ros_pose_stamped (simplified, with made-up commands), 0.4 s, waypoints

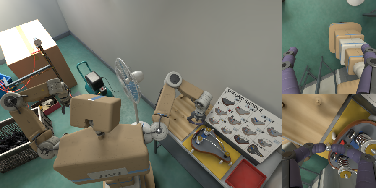R 170 -577 126, 0 1 -100, -48 -88 -1, 9, tips 0 -14 129, 0 12 130. L 331 238 264, 0 0 -100, 0 -100 0, 126, tips 0 75 146, 0 -74 147. Base. Camera -374 -193 1203, 63 -3 -77, -13 -99 -7
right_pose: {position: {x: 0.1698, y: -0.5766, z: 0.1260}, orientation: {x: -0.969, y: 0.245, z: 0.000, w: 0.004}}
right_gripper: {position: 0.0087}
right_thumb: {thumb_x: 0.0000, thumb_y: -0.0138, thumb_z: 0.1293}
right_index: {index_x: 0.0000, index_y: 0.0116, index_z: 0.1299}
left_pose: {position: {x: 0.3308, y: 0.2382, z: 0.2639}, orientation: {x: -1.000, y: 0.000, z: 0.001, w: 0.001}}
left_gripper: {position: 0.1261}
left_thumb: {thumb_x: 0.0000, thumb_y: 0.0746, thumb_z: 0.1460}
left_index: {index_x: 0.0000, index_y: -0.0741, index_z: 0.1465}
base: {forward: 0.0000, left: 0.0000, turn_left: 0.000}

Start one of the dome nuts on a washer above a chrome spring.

right_pose: {position: {x: 0.1245, y: -0.6458, z: 0.1550}, orientation: {x: -1.000, y: 0.005, z: 0.002, w: -0.001}}
right_gripper: {position: 0.0000}
right_thumb: {thumb_x: 0.0000, thumb_y: -0.0094, thumb_z: 0.1269}
right_index: {index_x: 0.0000, index_y: 0.0039, index_z: 0.1263}
left_pose: {position: {x: 0.3309, y: 0.2378, z: 0.2640}, orientation: {x: -1.000, y: 0.000, z: 0.001, w: 0.000}}
base: {forward: -0.0003, left: 0.0001, turn_left: 0.000}
